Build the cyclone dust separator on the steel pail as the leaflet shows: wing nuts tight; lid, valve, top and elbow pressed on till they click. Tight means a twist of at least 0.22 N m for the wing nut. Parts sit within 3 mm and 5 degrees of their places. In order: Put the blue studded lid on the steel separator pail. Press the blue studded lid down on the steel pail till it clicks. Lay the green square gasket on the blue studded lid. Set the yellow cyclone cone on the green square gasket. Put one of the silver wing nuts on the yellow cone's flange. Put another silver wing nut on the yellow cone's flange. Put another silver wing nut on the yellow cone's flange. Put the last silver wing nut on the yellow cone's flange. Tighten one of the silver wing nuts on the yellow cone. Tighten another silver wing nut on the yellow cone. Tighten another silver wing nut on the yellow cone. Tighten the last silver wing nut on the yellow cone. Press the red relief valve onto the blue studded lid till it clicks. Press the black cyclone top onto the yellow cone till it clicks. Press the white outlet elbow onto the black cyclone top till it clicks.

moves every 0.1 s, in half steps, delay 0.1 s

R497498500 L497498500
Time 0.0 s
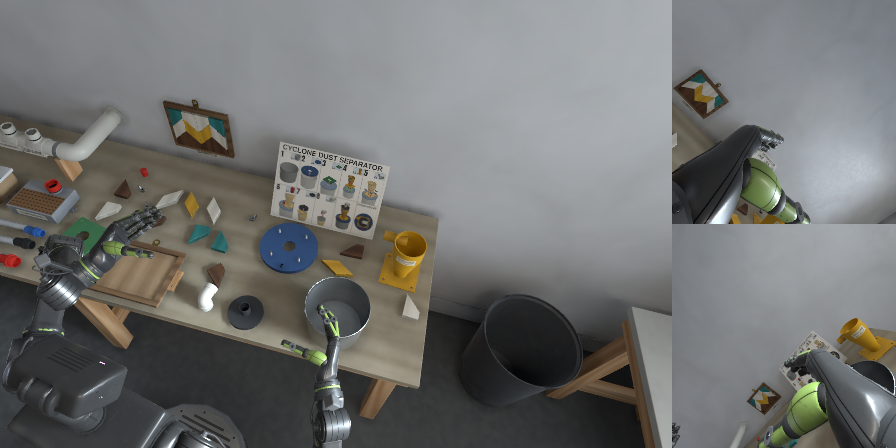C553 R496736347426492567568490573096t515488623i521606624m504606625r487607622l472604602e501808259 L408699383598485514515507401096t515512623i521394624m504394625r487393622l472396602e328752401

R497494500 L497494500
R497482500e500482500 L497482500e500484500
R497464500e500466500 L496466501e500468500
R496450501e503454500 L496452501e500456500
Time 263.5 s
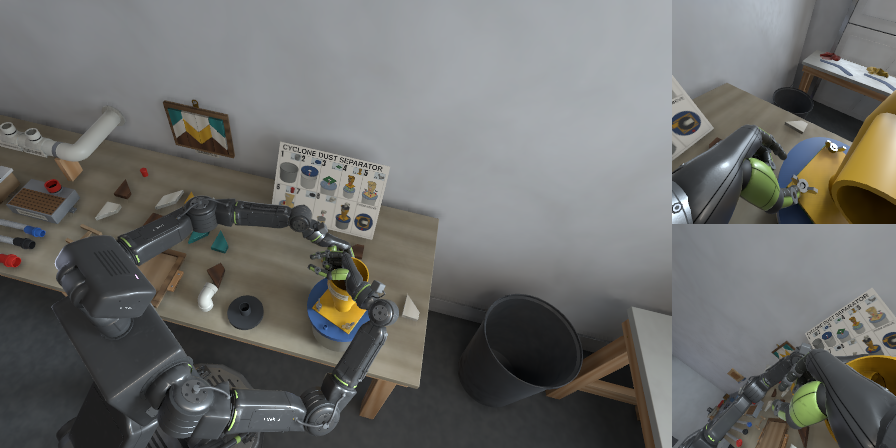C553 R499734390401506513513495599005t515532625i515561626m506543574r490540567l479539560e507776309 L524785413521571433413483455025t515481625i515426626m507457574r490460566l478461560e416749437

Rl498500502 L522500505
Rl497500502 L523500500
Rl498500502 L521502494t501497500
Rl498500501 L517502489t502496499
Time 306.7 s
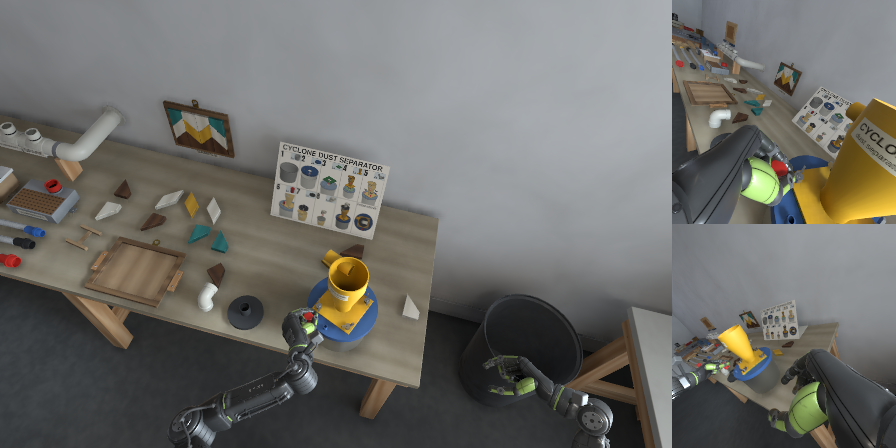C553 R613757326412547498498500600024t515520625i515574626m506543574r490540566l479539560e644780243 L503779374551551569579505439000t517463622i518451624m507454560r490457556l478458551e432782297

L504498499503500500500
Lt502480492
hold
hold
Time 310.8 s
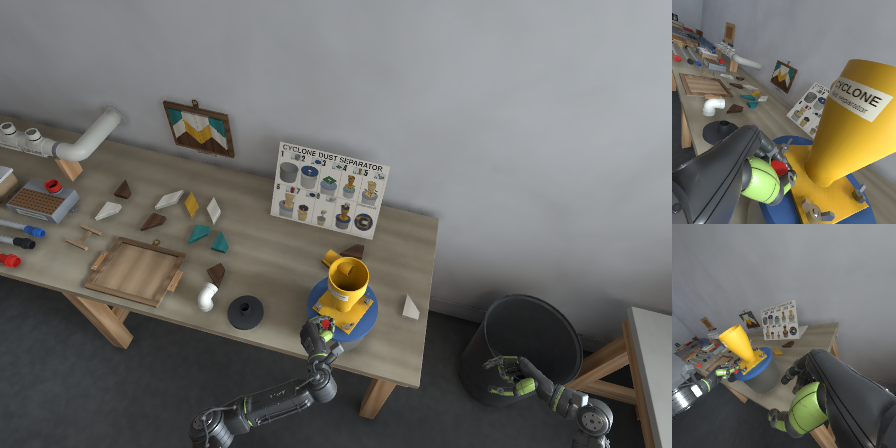C553 R613757325412547498498500600024t515520625i515574626m506543574r490540566l479539560e644780243 L515787373551549571579506439000t520462622i517451623m507454560r490457556l478458551e442787298

L499514498
L499516498
hold
hold
L499508498e500496503
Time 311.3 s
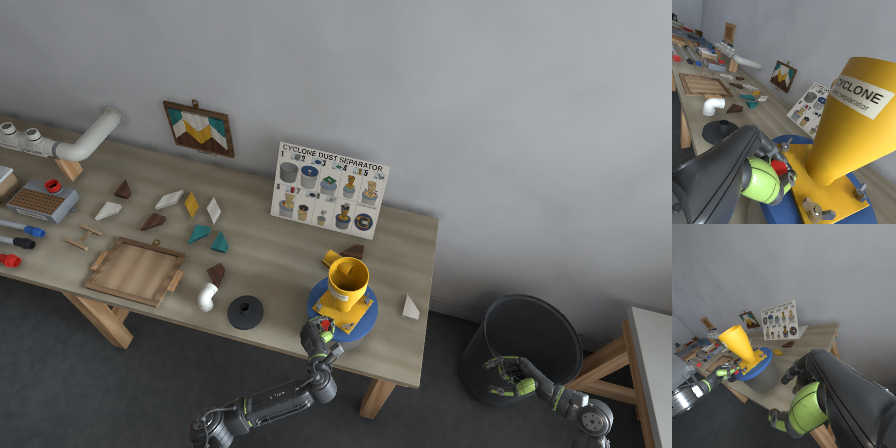C553 R613757325412547498498500600024t515520625i515574626m506543574r490540566l479539560e644780243 L515787373551549571579507439000t520462622i517451623m507454560r490457556l478458551e442787297

L499500498t500478490i504519490
Lt500492497i501507497m500500501
L499500498t500501500i500499500
Lt501503500i500497500
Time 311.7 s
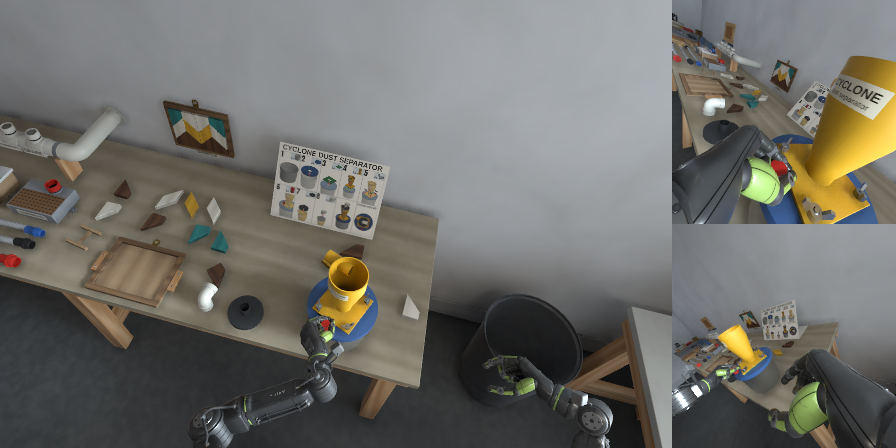C553 R613757326412547498498500600024t515520625i515574626m506543574r490540566l479539560e644780243 L515787373550550571579506439000t519463622i517451623m507454560r490457556l478458551e441786298

Lt501504500i500496500
Lt498515501i498481501m500502505r500502504l500501504
Lt496515502i498477501m500501508l500501503
Lt496508501i498485501m500502510r500502507l501502506
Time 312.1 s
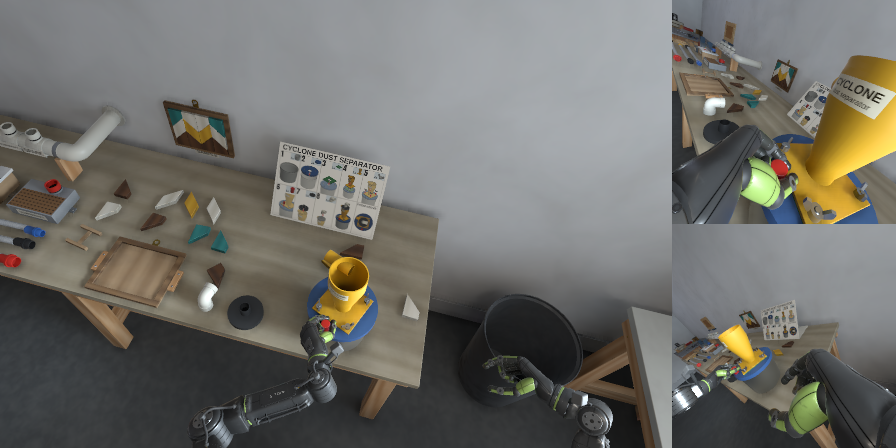C553 R613757325412547498498500600024t515520625i515574626m506543574r490540566l479539560e644780243 L515788373550550571579506439006t519470623i517442624m507455561r490457557l478459552e441787298

Lt496503501i499496501m499501514r500500504l501500503
Li500501501m499499511r500500504l500500503
Lm499498511l500500502
Lm500498509r500500502
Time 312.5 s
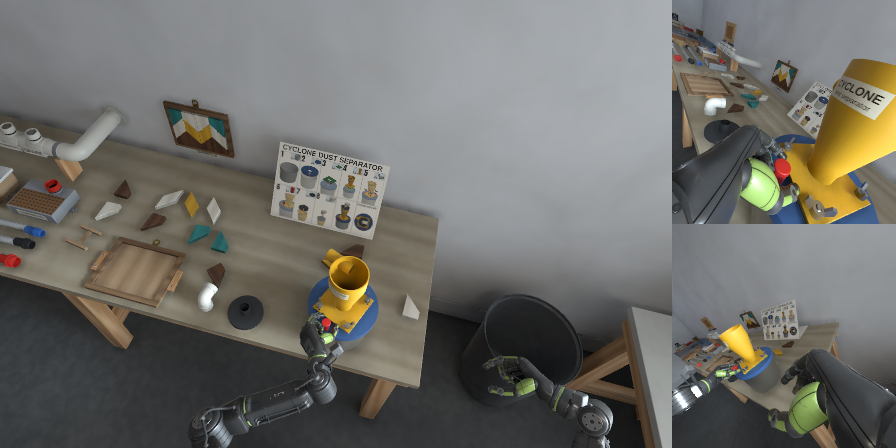C553 R613757325412547498498500600024t515520625i515574626m506543574r490540566l479539560e644780243 L514787372550550571579506439021t515479624i515427625m506457573r490459563l478460557e441787298

L500494500t500499500r500500502
L496478495m500499505l501500501
L494460492t501500500i500499500m500500503r500501501
L490440490t500501500
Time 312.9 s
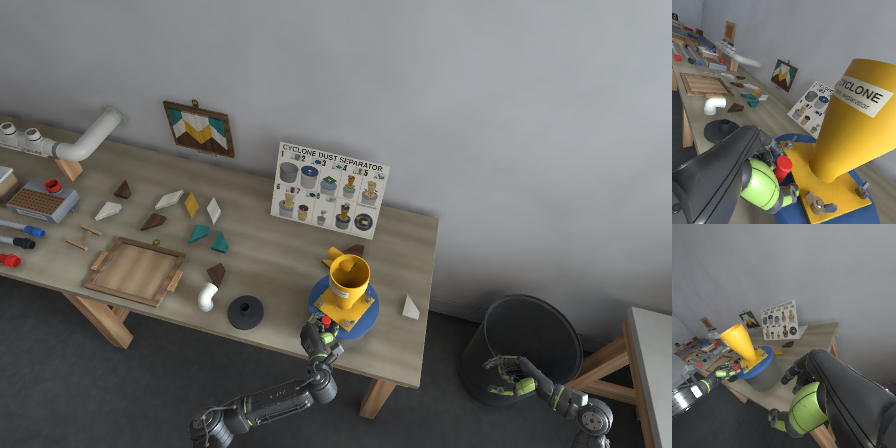C553 R613757325412547498498500600024t515520625i515574626m506543574r490540566l479539560e644780243 L515787372550550570579506439021t515478624i515428626m506456581r490459566l478460559e441787298

L483436491498502501500t500506500i500494500m500501497l500501501e490472516
L462444504492508503500t500511500i500490500m500501495e469462512
L442460520487514506500t500505500i500495500m500501495e447460501
L421496526487514506500t500506500i499495500e431474480
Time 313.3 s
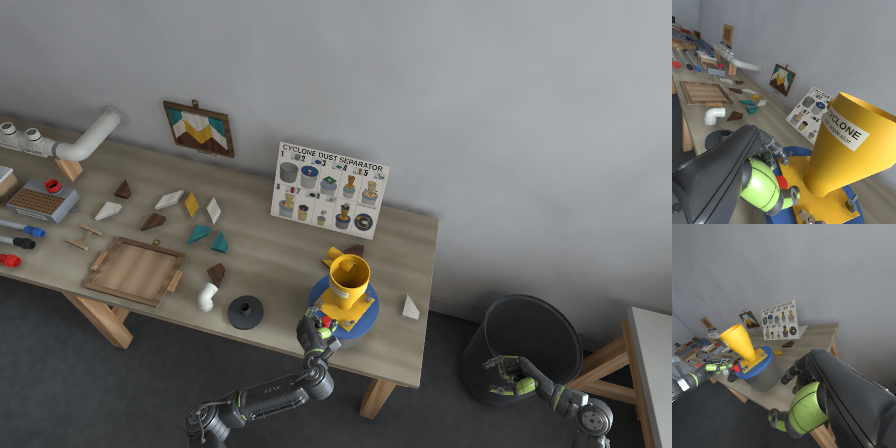C553 R613757325412547498498500600024t515520625i515574626m506543574r490540566l479539560e644780243 L511775372552552568577506437030t515484624i515422626m506456580r490460566l479461560e438781301

L410530525491510505500i500497500m500500496e423490461
L406548523494510505500e424494453
L406548523494510505500
L409548523494508505500
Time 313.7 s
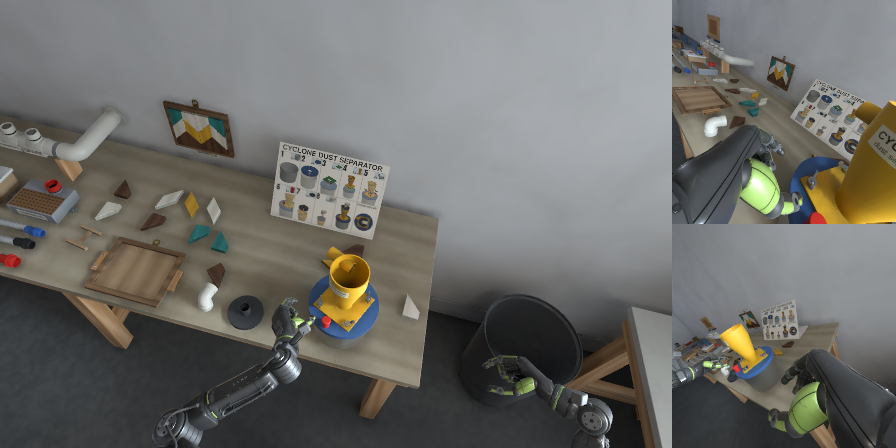C553 R613757326412547498498500600024t515520625i515574626m506543574r490540566l479539560e644780243 L493780377555559559571504430037t515489624i515417626m506457575r490460566l479461560e422777294

L407548525494508505500
L405550524494508505500e452480462
L406550523494508505500
L406548523494508505500
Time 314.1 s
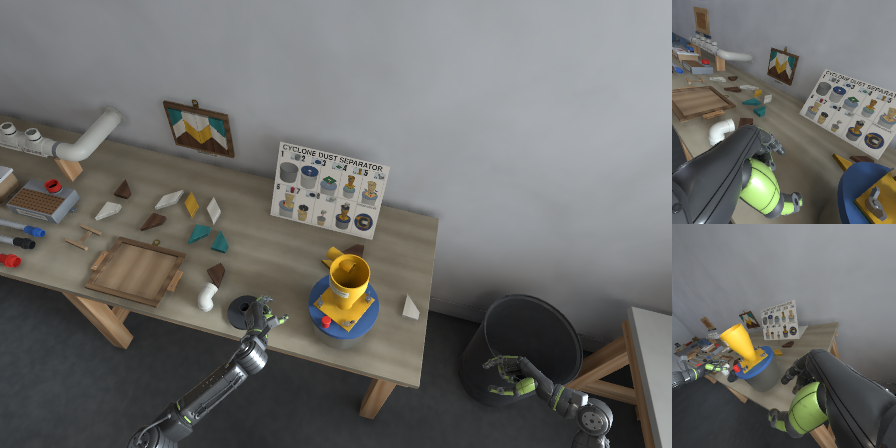C553 R613757325412547498498500600024t515520625i515574626m506543574r490540566l479539560e644780243 L474791383556564552567502425038t515490624i515417626m506457574r490460566l479461560e411775284

L409548523492508503500
L415544521494508505500
L426538520495506504500
L444526513497504502500
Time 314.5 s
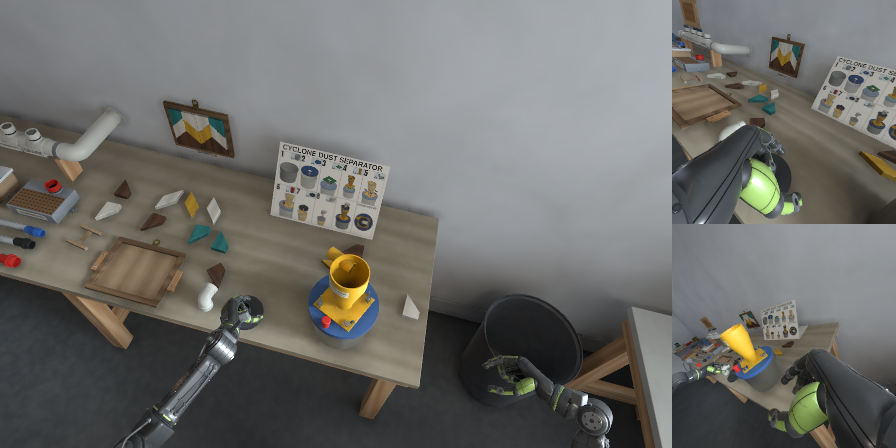C553 R613757325412547498498500600024t515520625i515574626m506543574r490540566l479539560e644780243 L455802388557569545561501421038t515490624i515417626m506457574r490460566l479461560e405771279

L467516506
L483508501498500501500
L493502501498500501500
L497498500
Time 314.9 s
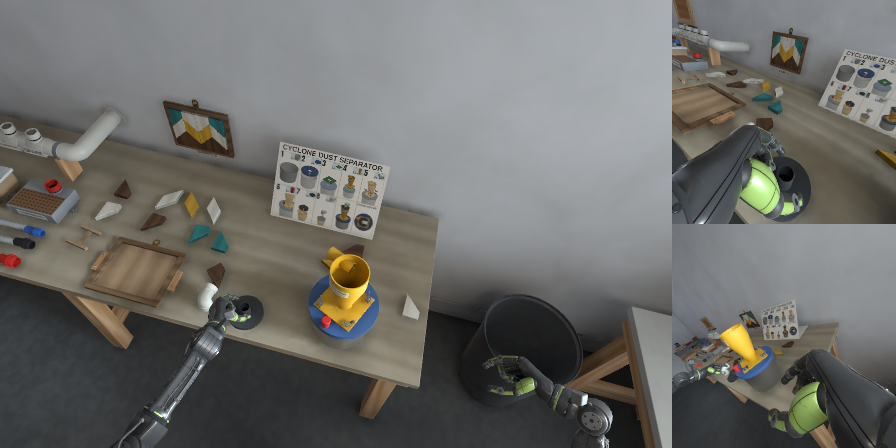C553 R613757326412547498498500600024t515520625i515574626m506543574r490540566l479539560e644780243 L447807390557570543560500420038t515490624i515417626m506457574r490460566l479461560e404770279

hold
hold
L511486491t500499500i500501500e497494500
L526474485500498500500i499500500e497494500
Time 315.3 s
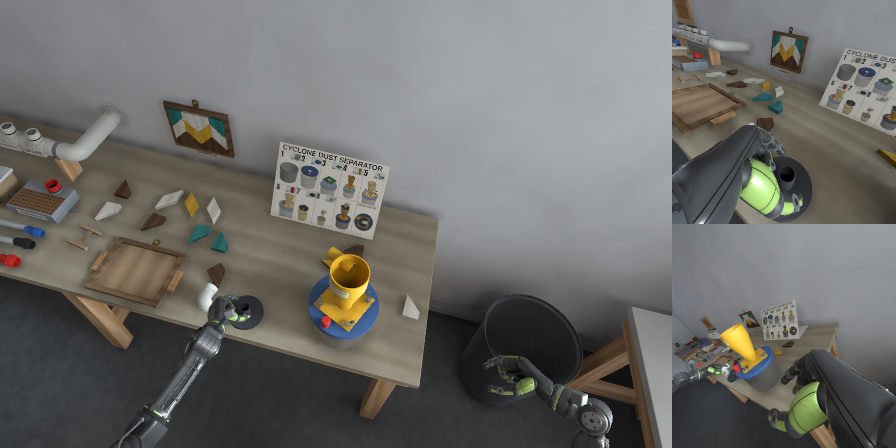C553 R613757326412547498498500600024t515520625i515574626m506543574r490540566l479539560e644780243 L446807390557571542560500420038t515490624i515417626m506457574r490460566l479461560e404770279

L541458478500496500500t500491500i500507500m500500499r500500499l500500499e498494501
L555450472500496500500t500496500i500504500m500499500r500499500e501494504
L566442468500494500500t501493499i501507499m500500499r500500499
L576442463500494500500t501487498i501512498m500500497r500500497l501499498
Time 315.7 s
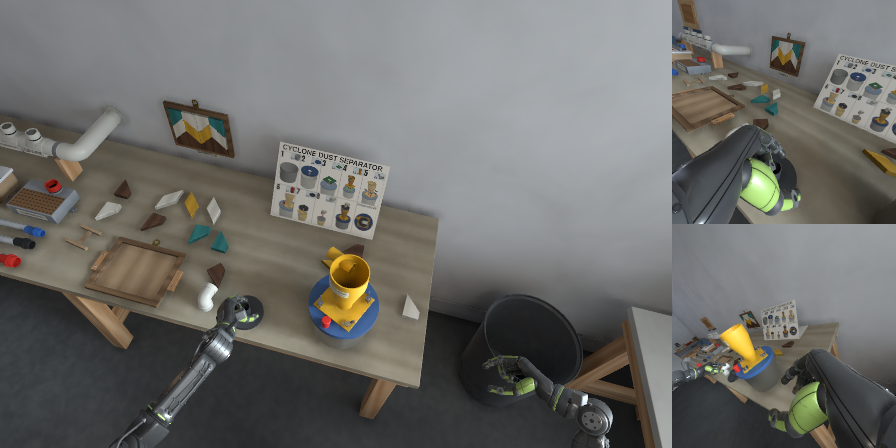C553 R613757325412547498498500600024t515520625i515574626m506543574r490540566l479539560e644780243 L456798385555571544562500422030t515484624i515422626m506456574r490460566l478461559e404769279

L581446464500492500500t500499500i500504500m500501500r500500501l501500500
L582448466500492500500t499502501i499498501m500500502r500500501
L587452465500490500500t499506501i499494501m500500502e539502546
L590458465500490500500l500500501
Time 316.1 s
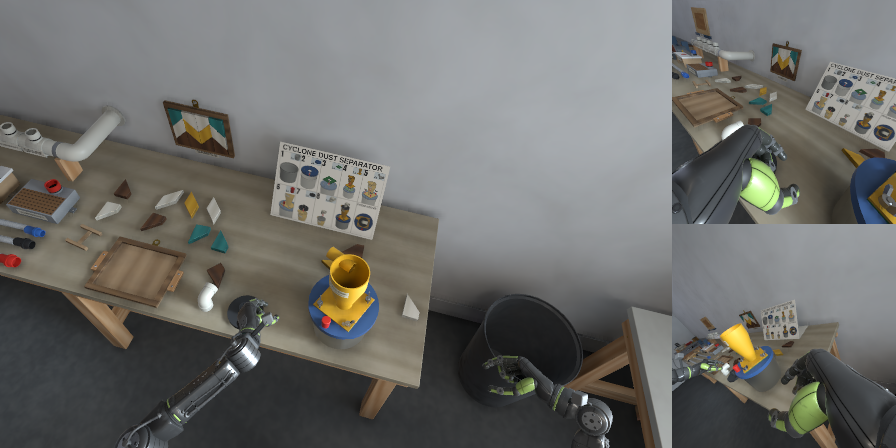C553 R613757326412547498498500600024t515520625i515574626m506543574r490540566l479539560e644780243 L473786378552571548567500426024t515480624i515426626m506457574r490460566l479461559e408770284

L592464465500488500500t500502500
L594466467499488498500
L592468468499488498500e580498559
L592468468500488500500e586492557
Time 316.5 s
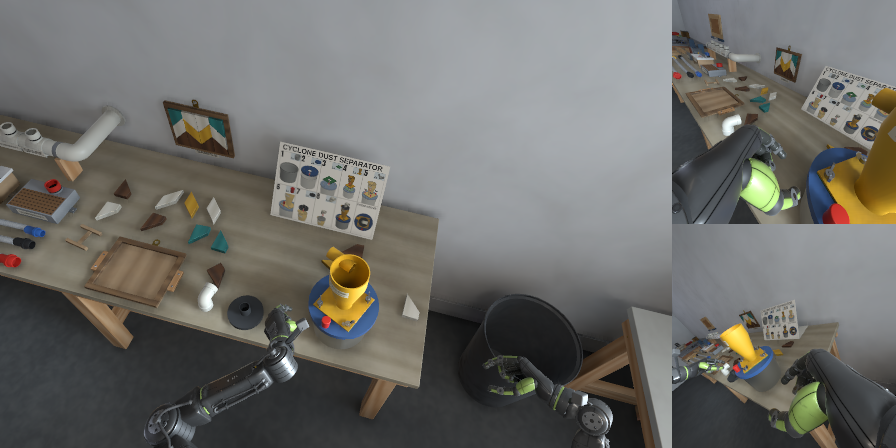C553 R613757326412547498498500600024t515520625i515574626m506543574r490540566l479539560e644780243 L493778371548570552573500432027t515483624i515424626m506457574r490460566l479461560e421771296

L583472470500488500500e584492548
L571476474500490500500
L549484482500494500500
L529490488500496500500
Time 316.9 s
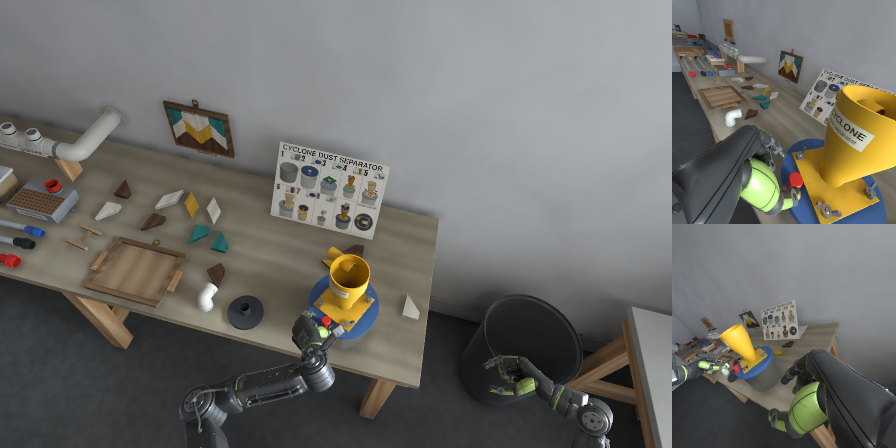C553 R613757326412547498498500600024t515520625i515574626m506543574r490540566l479539560e644780243 L510773366544570556579500438028t515483624i515424626m506457574r490460566l479461560e438769307

L512494493
hold
hold
hold
L501508504
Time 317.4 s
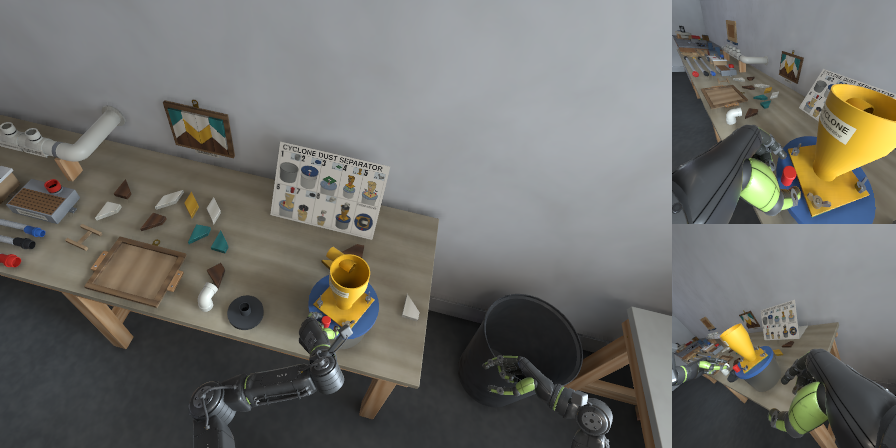C553 R613757325412547498498500600024t515520625i515574626m506543574r490540566l479539560e644780243 L513772365543570556580500439028t515483624i515424626m506457574r490460566l479461560e444769308

L500520513
L498532520
L495540522
L495538517
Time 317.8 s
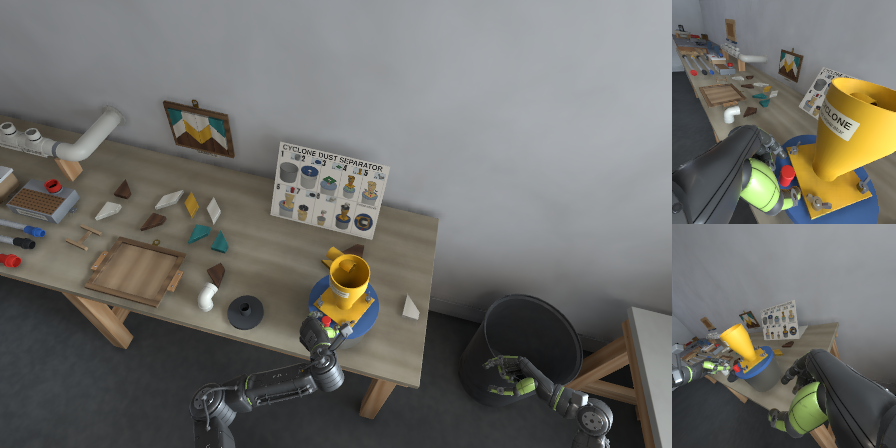C553 R613757325412547498498500600024t515520625i515574626m506543574r490540566l479539560e644780243 L513776367543570556579500439028t515483624i515424626m506457574r490460566l479461560e443771308

L496530508e496508495
L500522503
L500516500
L500508500
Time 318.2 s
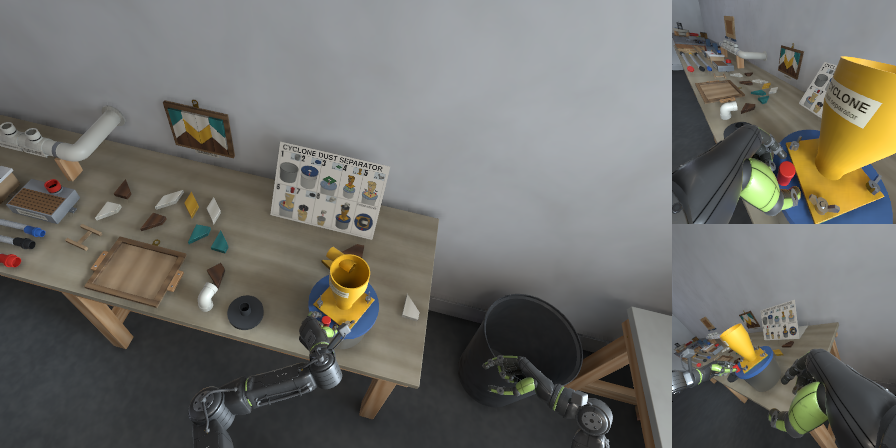C553 R613757326412547498498500600024t515520625i515574626m506543574r490540566l479539560e644780243 L513784370543570556579500439028t515483624i515424626m506457574r490460566l479461560e443774306

hold
hold
Lt500495500i500506500
hold
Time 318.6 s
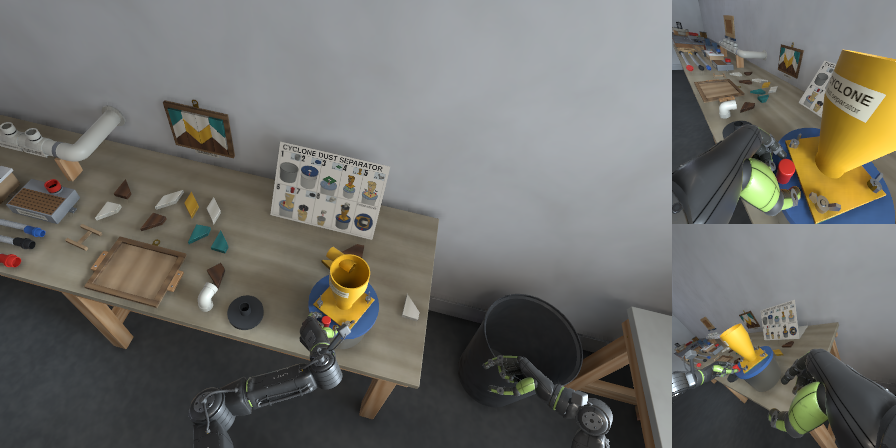C553 R613757326412547498498500600024t515520625i515574626m506543574r490540566l479539560e644780243 L513785371543570556579500439027t515483624i515424626m506457574r490460566l479461560e443774306

Lt500495500i500506500
Lt500496500i500506500
Lt500496500i500506500
Lt500496500i500501500
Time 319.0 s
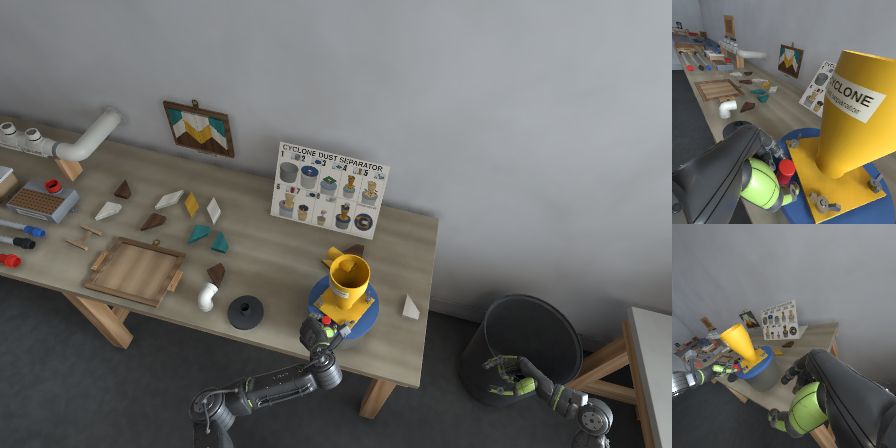C553 R613757326412547498498500600024t515520625i515574626m506543574r490540566l479539560e644780243 L513785371543570556579500439018t515476624i515430626m506457574r490460566l479461560e443774306

Lt500496500i500500499
Lt500496500
Lt500496500
Lt500496500
Lt500496500i500501500
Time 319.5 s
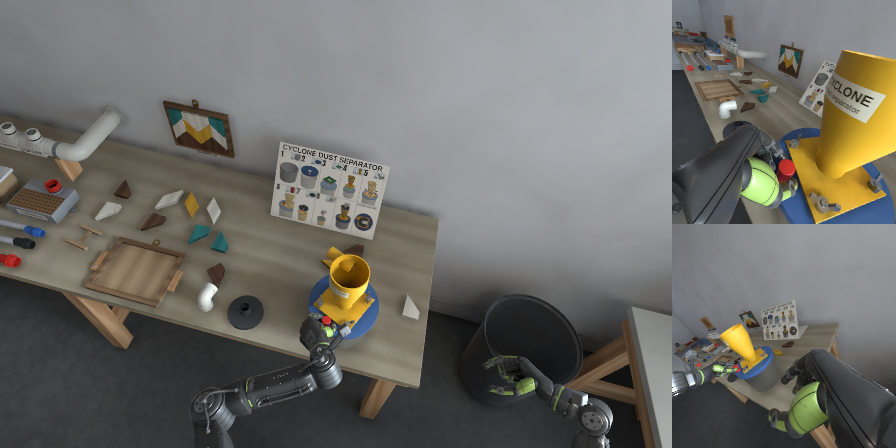C553 R613757326412547498498500600024t515520625i515574626m506543574r490540566l479539560e644780243 L513785371543570556579500439013t515471624i515430625m506457574r490460566l479461560e443774306

Lt500496500
Lt500497499i500504499
Lt501489496i502513497m500500498r500500498l500499498
Lt502482493i503520494m500500497r500500497l501500497
Lt502480493i503521494m500500497r500500497l501500497
L498496497m500500497r500500497l501500497
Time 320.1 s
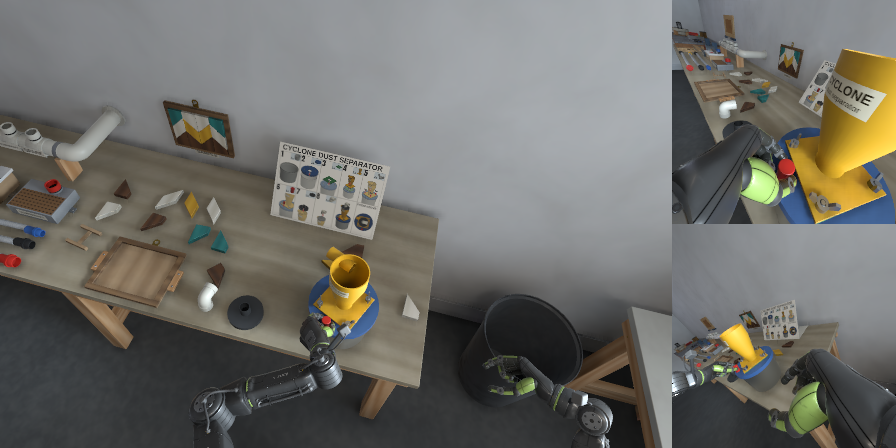C553 R613757326412547498498500600024t515520625i515574626m506543574r490540566l479539560e644780243 L513785371543571556579500439008t516467624i515431625m506457572r490460563l479461557e443774306

Lm500500497r500500497
Lm500500497r500500497l500500498
Lm500500497r500500497l500500498
hold
Lm500500497r500499498l500499498
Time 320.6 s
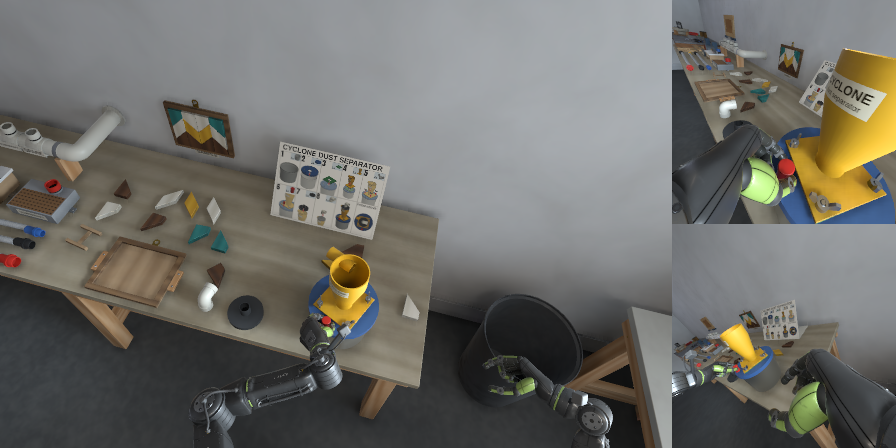C553 R613757326412547498498500600024t515520625i515574626m506543574r490540566l479539560e644780243 L513785371543570556579500439008t515467624i515432625m506457567r490460559l479461553e443774306

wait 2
Lm500499498r500499499l500499499
hold
L498494497
Lm500499499r499499499l500499499
hold
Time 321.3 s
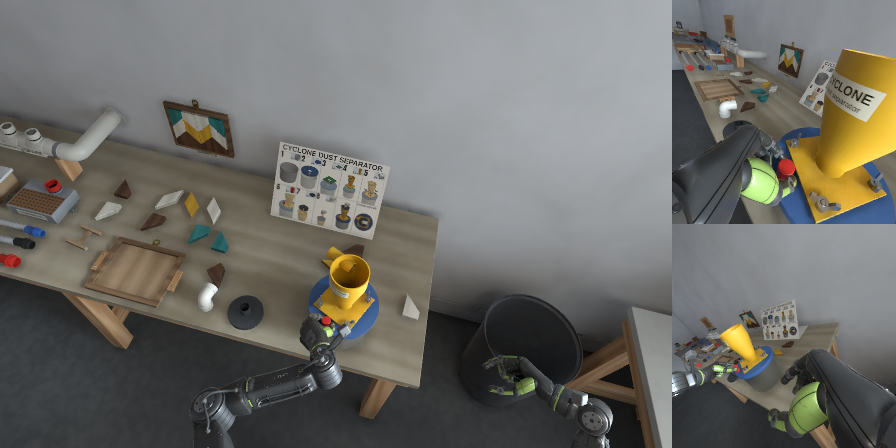C553 R613757326412547498498500600024t515520625i515574626m506543574r490540566l479539560e644780243 L513785371543571556579500439008t515467624i515432625m506455563r490458557l478459551e443774306

hold
L498490497
L498488497
hold
